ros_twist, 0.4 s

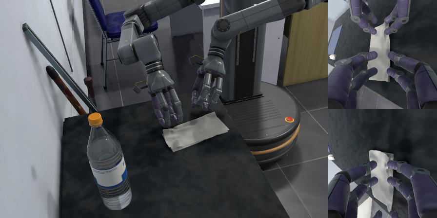R 581 -549 49, 59 12 -80, -78 -16 -61, 22, tips 22 -21 176, 22 21 176, -22 21 175, -22 -21 176. L 539 -425 58, 60 -47 -65, -78 -16 -60, 22, tips 22 21 176, 22 -21 176, -22 -21 176, -22 21 176. Camera 1479 -692 817, -78 11 -62, 21 97 -10

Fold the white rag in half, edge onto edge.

right_twist: {linear: {x: -0.028, y: 0.016, z: 0.060}, angular: {x: 0.10, y: 0.14, z: -0.37}}
right_gripper: {position: 0.050}
right_thumb: {thumb_x: 0.000, thumb_y: -0.029, thumb_z: 0.000}
right_index: {index_x: 0.000, index_y: 0.027, index_z: 0.000}
right_middle: {middle_x: 0.000, middle_y: 0.027, middle_z: 0.000}
right_ring: {ring_x: 0.000, ring_y: -0.028, ring_z: 0.000}
left_twist: {linear: {x: -0.070, y: 0.115, z: 0.116}, angular: {x: -0.07, y: 0.31, z: 0.00}}
left_gripper: {position: 0.023}
left_thumb: {thumb_x: 0.000, thumb_y: 0.000, thumb_z: 0.000}
left_index: {index_x: 0.000, index_y: 0.000, index_z: 0.000}
left_middle: {middle_x: 0.000, middle_y: 0.000, middle_z: 0.000}
left_ring: {ring_x: 0.000, ring_y: 0.000, ring_z: 0.000}
